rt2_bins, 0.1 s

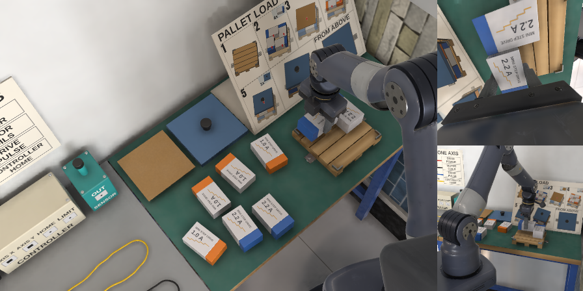R 536 97 65, -1 1 -100, -85 -52 0, 54. Camera -82 361 1108, 49 -1 -87, -14 -99 -7

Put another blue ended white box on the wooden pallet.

0 128 128 125 128 128 128 154
